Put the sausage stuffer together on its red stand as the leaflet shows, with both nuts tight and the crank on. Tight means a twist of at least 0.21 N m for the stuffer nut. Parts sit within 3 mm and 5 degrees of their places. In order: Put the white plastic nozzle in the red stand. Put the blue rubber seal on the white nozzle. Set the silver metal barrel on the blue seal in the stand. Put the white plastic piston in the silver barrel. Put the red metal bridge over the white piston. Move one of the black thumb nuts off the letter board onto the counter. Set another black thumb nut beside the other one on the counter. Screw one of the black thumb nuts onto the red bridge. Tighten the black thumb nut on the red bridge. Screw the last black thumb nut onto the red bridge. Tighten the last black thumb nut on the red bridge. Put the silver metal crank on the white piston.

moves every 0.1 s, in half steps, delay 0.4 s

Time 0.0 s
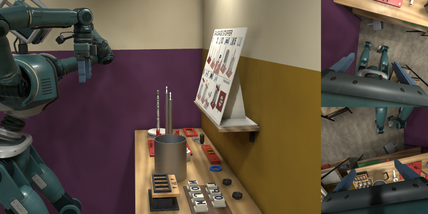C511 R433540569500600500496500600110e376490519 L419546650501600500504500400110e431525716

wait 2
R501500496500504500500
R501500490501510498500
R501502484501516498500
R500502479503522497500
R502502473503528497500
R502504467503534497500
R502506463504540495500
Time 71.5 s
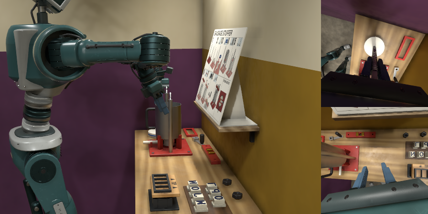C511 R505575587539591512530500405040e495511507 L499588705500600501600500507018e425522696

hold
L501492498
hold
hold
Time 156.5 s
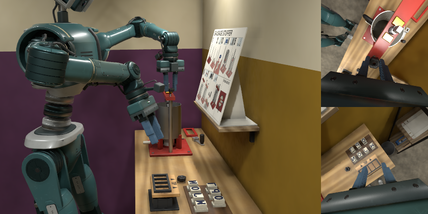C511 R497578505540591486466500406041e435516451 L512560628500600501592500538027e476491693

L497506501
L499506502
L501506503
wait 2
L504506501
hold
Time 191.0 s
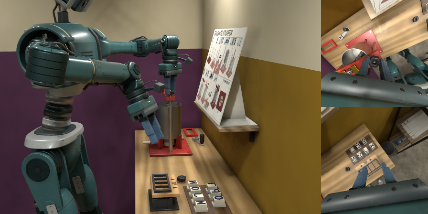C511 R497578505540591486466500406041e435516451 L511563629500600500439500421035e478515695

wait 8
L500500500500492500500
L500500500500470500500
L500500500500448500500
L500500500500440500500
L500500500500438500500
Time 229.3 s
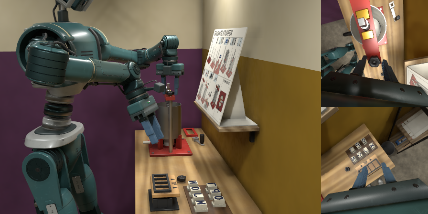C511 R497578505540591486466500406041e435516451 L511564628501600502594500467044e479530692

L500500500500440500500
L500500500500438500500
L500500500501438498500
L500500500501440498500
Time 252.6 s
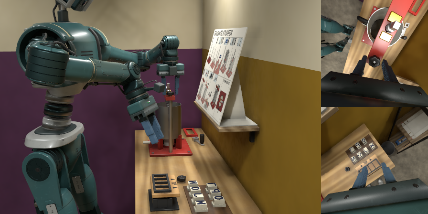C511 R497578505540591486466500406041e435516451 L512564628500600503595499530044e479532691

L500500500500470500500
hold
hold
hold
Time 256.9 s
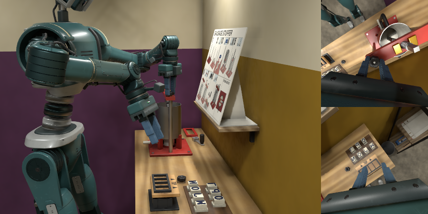C511 R497578505540591486466500406041e435516451 L512564628499600502562499578028e479533691

L500500500500578500500
L500500500499580502500
L500500500499580502500
L500500500500578500500
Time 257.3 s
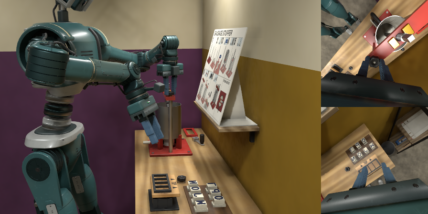C511 R497578505540591486466500406041e435516451 L512564628500600503585499552028e479533691

L500500500500580500500
L500500500500490500500
hold
hold
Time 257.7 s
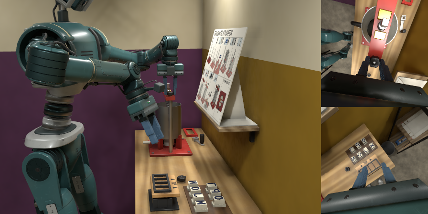C511 R497578505540591486466500406041e435516451 L511564628501600502600499496028e479532691

hold
hold
L500500500500500500515
hold
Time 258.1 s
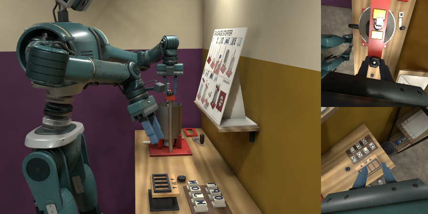C511 R497578505540591486466500406041e435516451 L511564629501600502600500493028e479532691

hold
hold
hold
hold
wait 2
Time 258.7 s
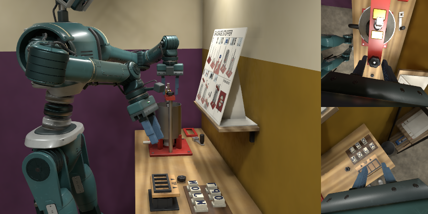C511 R497578505540591486466500406041e435516451 L511564628500600502600500493043e479532691

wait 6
L500500500500488500500
L500500500500464500500
L500500500500446500500
L501500498500440500500
L501500498501438498500
L500500500501438498500
L498500499500440500500
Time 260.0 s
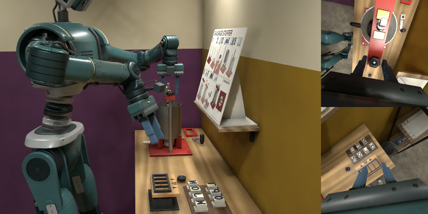C511 R497578505540591486466500406041e435516451 L512564628500600502599500511043e479532691

L501500498500440500500
L501500498500440500500
L500500500500450500500
L500500500500476500500
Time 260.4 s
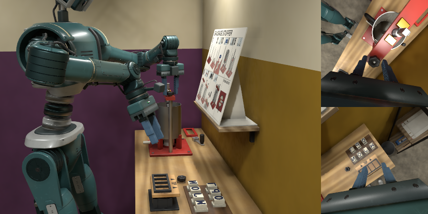C511 R497578505540591486466500406041e435516451 L512564628500600503587499550043e479533691

hold
L500500500500500500500
hold
L497500501
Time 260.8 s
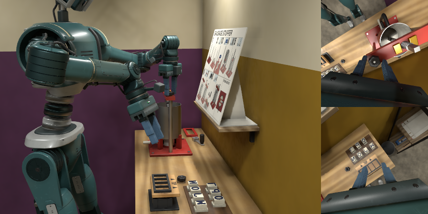C511 R497578505540591486466500406041e435516451 L512564628499600502558499581043e479534690

hold
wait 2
L500500500500500500497
hold
L500500500500500500497
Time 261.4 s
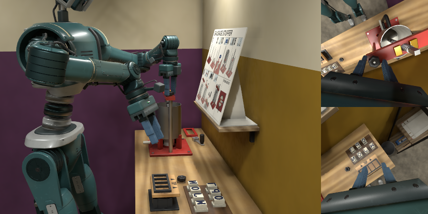C511 R497578505540591486466500406041e435516451 L512564628499600502556499583043e479534691

hold
L500500500500500500497
hold
L500500500500500500497
hold
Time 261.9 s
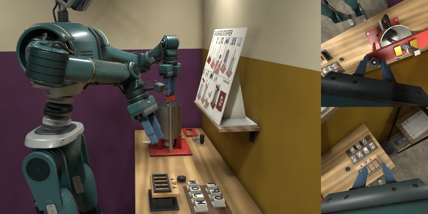C511 R497578505540591486466500406041e435516451 L512564628499600502556499583037e479534691

L500500500500500500497
hold
L500500500500500500497
hold
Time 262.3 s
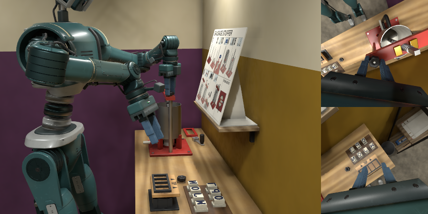C511 R497578505540591486466500406041e435516451 L512564628499600502556499583031e479534691

L500500500500500500497
hold
L500500500500500500497
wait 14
L500500500500504500500
L500500500500512500500
L500500500500520500500
L500500500500500500500
hold
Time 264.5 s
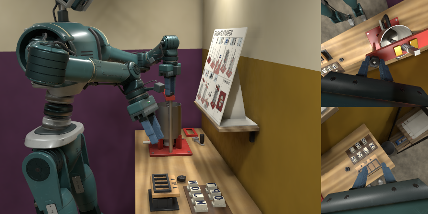C511 R497578505540591486466500406041e435516451 L512564628499600502556499583028e479534691

hold
hold
hold
L500500500500500500515
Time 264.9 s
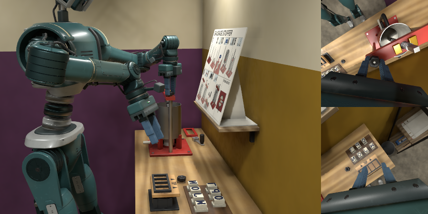C511 R497578505540591486466500406041e435516451 L512564628499600502560499580028e479534691

hold
hold
hold
hold
hold
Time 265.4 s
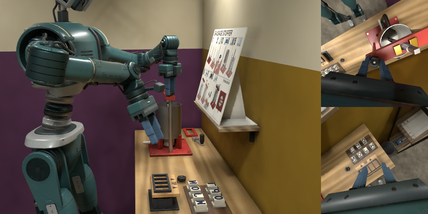C511 R497578505540591486466500406041e435516451 L512564628499600502559499581032e479534691

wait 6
Le501474509
Le501452517
Le499446516
Le498448512
Le496448511
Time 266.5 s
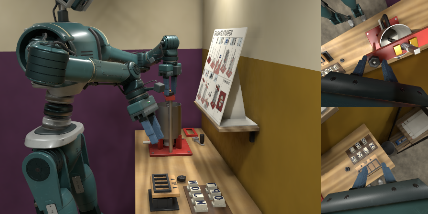C511 R497578505540591486466500406041e435516451 L512564628499600502559499581043e479531691

Le497450510
Le498452508
Re500504500 Le499452504
Le497452501
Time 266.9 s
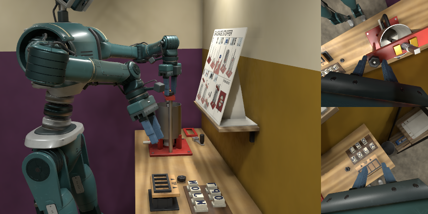C511 R497578505540591486466500406041e435516451 L512564628499600502559499581043e479523694

Le499452497
Le497452497
Le497450495
Le496450492
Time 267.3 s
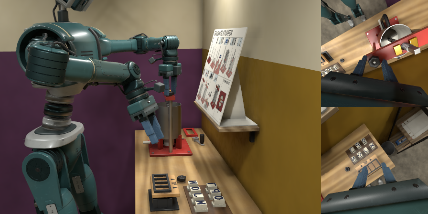C511 R497578505540591486466500406041e435516451 L512564628499600502559499581043e478512695

Le497448491
Le495450488
Le495458488
hold
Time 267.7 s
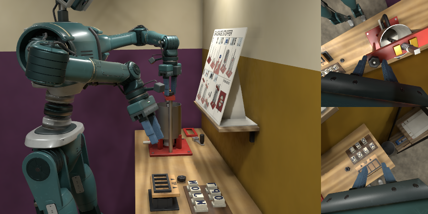C511 R497578505540591486466500406041e435516451 L512564628499600502559499581043e478501695

hold
hold
L500498500500500500504
L500490500500506500500
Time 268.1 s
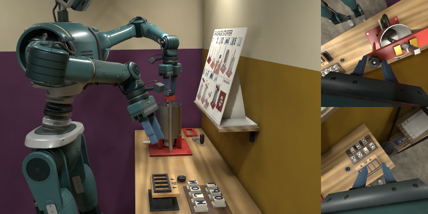C511 R497578505540591486466500406041e435516451 L512564628499600502558499581043e477490692

L500480500500512500497
L500468500498518499500
L501462498498524499500
L501470492498526499500
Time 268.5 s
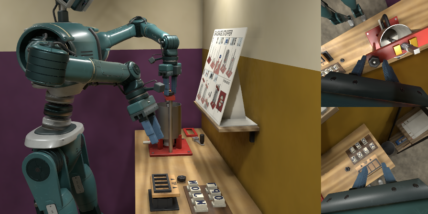C511 R497578505540591486466500406041e435516451 L512563628499600502560499580047e477490692

L499486483500528500500
L500498462500528500500
L497504438500526500500e536484453
L497510417500524500500
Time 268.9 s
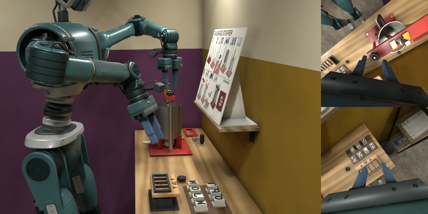C511 R497578505540591486466500406041e435516451 L512556628500600501571500571044e475489693

L499512405500524500500
L500518403500526500500
L498522409498524499500e543498419
L499524420498520499500
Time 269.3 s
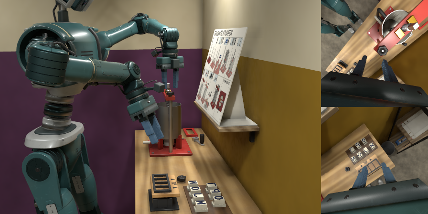C511 R497578505540591486466500406041e435516451 L511556618500600501584499555044e480487687

L501524433500516500500
L505530439500510500500
L508538442498506499500
L508548442498506499500
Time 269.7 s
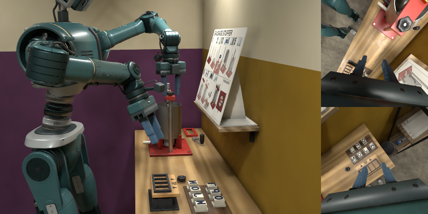C511 R497578505540591486466500406041e435516451 L511561595500600501593500537044e493486666

L510554442498506499500
L508560444500506500500
L503562446500506500500
L504566449499506497500
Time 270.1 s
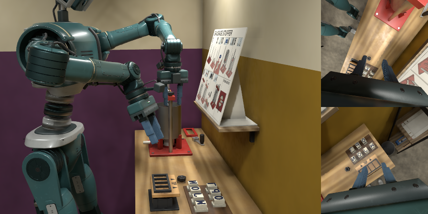C511 R497578505540591486466500406041e435516451 L512569582500600501595500531044e498491652

L507566454499506497500
L507568458500506500500
L509570461498506499500
L509572467498506499500e498546455
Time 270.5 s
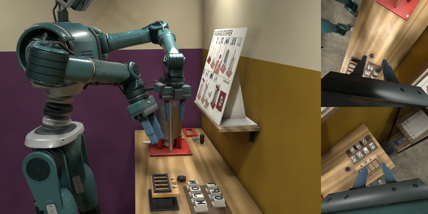C511 R497578505540591486466500406041e435516451 L514583570500600501596500526044e501500639

L509572471
L511570474500504500500
L510570476
L510566482
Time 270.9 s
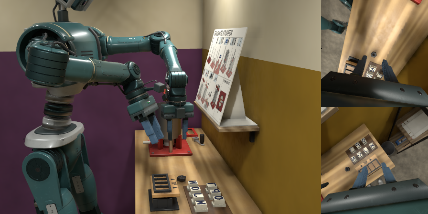C511 R497578505540591486466500406041e435516451 L515599561500600501598500522044e502511628

L511558487
L509542490499500497500
L504526493
L503512499
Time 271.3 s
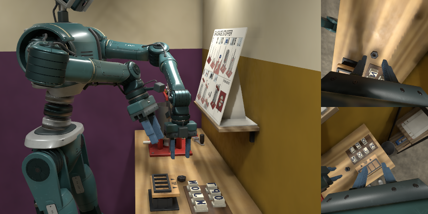C511 R497578505540591486466500406041e435516451 L517612557499600501598500520044e500520621

L500504500
hold
hold
hold
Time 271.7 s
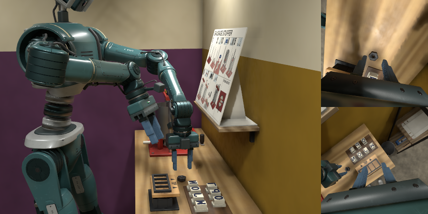C511 R497578505540591486466500406041e435516451 L519621555500600501598500520044e498528617

L498504499
L497508497
L495516496
L496524499
L496528501
L498526499
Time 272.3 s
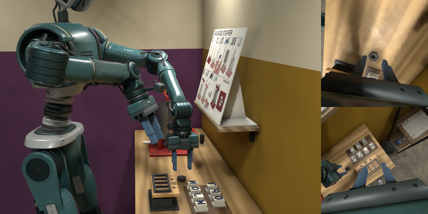C511 R497578505540591486466500406041e435516451 L519621555500600501598499520044e498528617

L501524498
L501522498
L501516498
L500510500
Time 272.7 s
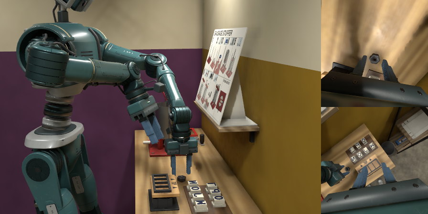C511 R497578505540591486466500406041e435516451 L518626554500600501598500520044e497531615

L500504500
hold
L500500500500500500460
L500500500500500500460
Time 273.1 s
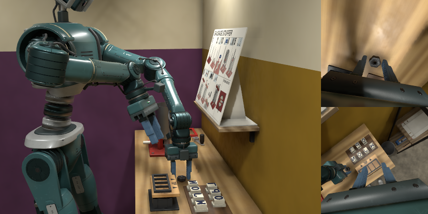C511 R497578505540591486466500406041e435516451 L518630554500600501598500520044e495535614

L500500500500500500460
L500500500500500500465
hold
hold
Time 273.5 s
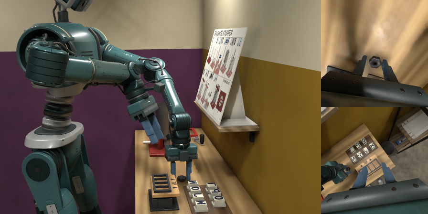C511 R497578505540591486466500406041e435516451 L518631554500600501598499520035e495535614

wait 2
L499484502
L499466504
L498442506
L496422507
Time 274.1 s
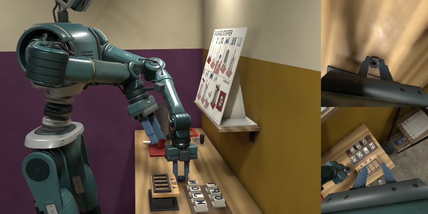C511 R497578505540591486466500406041e435516451 L518631554500600501598499520027e495535614

L497414510
L496414513
L493414517
Re500500500 L491418522e509436532
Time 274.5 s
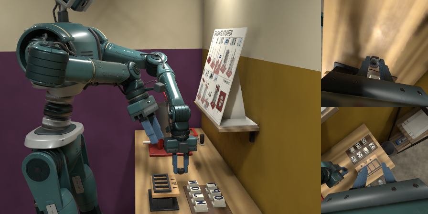C511 R497578505540591486466500406041e435516451 L517619555501600501598499520027e498526618

L488418530
L488420538
L488422549
L488422555
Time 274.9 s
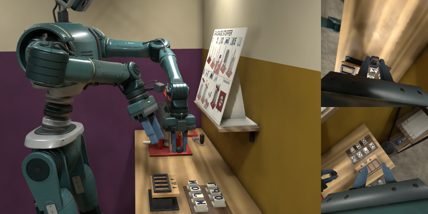C511 R497578505540591486466500406041e435516451 L516602558501600501598499520027e501516624

L489422561
L489424568
L491430573
L493438573
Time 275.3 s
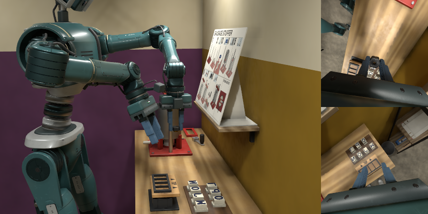C511 R497578505540591486466500406041e435516451 L513585567501600500598499520027e502502635

L497446573e473468569
L501450574
L501456576
L499458580
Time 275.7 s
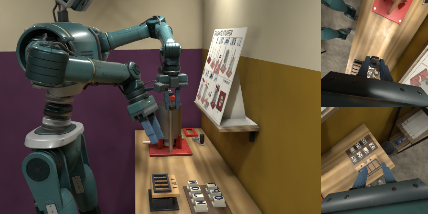C511 R497578505540591486466500406041e435516451 L511568582501600500598499520027e498492652

L498462579
L495464580
L496466583e451498568
L497470587
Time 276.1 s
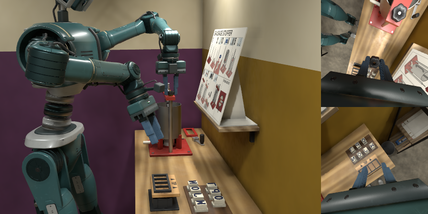C511 R497578505540591486466500406041e435516451 L511557601501600500598499520027e489486672

L498476592
L497484594
L497492594
L498498592e444526551
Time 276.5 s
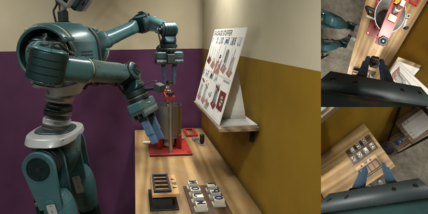C511 R497579505540591486466500406041e435516451 L510550617501600500598499520027e482486684

L501500589
L503500589502500501500
L500502590
L500504590
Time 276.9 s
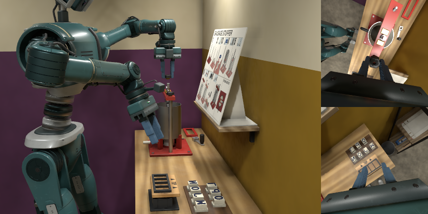C511 R497578505540591486466500406041e435516451 L509547637500600500598500520027e469491699

L500508584
L502510572
L502510551
L502510532
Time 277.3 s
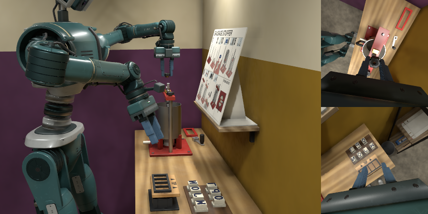C511 R497578505540591486466500406041e435516451 L509547657500600501598500520027e456498708

L501506515
L501502504
hold
hold
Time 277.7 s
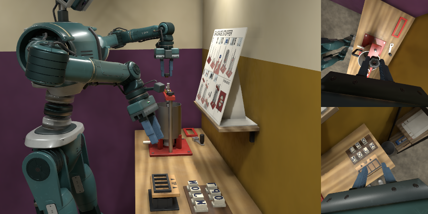C511 R497578505540591486466500406041e435516451 L509549671500600501598500520027e448505713

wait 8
L500504500
L500510500
L499518502
L497522501
L497524501
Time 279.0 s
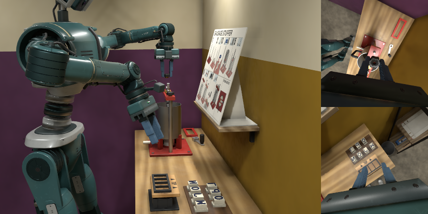C511 R497578505540591486466500406041e435516451 L509550672500600501598500520027e447505713

L500526500
L501524503
L501522503
L500516500
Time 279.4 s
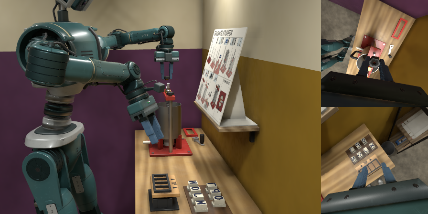C511 R497578505540591486466500406041e435516451 L509553673500600501598500520027e447506713

L498510499
L500504500
hold
hold
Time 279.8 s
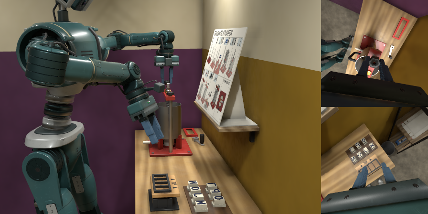C511 R497578505540591486466500406041e435516451 L509559673500600501598500520027e446507713

hold
L500500500
L500504500
L500506500
L500506500
L500508500
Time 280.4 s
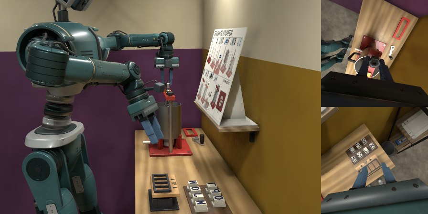C511 R497578505540591486466500406041e435516451 L509560673500600501598500520027e446508713

hold
L500506500
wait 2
L498506499
hold
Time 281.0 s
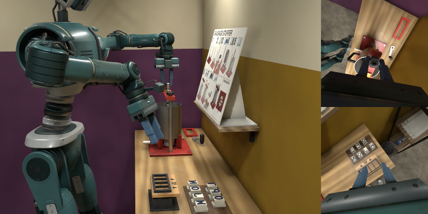C511 R497578505540591486466500406041e435516451 L509560673500600501598499520027e446508713

L497506501
L499506502
L501506503
hold
L502506501
hold
L503508499
hold
L501506498
